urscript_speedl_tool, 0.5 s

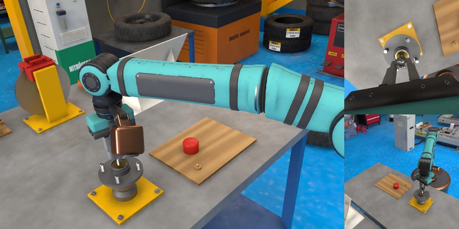R -184 526 702, 0 100 -1, 85 0 52, 26. Camera 689, -4 51 86, 100 7 0

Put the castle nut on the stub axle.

speedl(in_tool([0.002, 0.004, 0.018, 0.00, 0.00, 0.00]), a=5)
rq_move(254)
